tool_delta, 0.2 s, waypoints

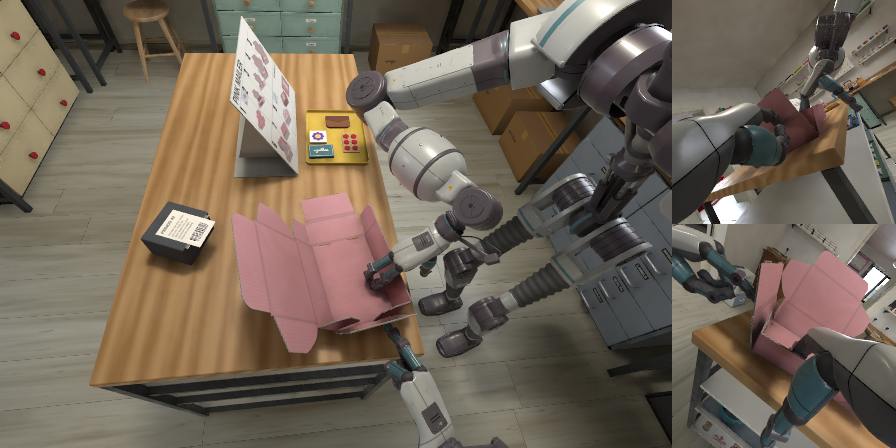R 203 738 350, -8 100 -3, -96 -9 -27, 119, tips 22 -14 152, 30 129 154, 6 130 154. L 163 738 145, -36 70 62, 35 72 -60, 0, tips 44 -96 117, 40 -142 147, 8 -50 80. Base. Camera 1574, 5 83 56, 100 -6 0

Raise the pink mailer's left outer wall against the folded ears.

R500499506504500500500t500500500i500501500m500495501 L504490515489500500500t501500500i500504501m500500500 B500500500
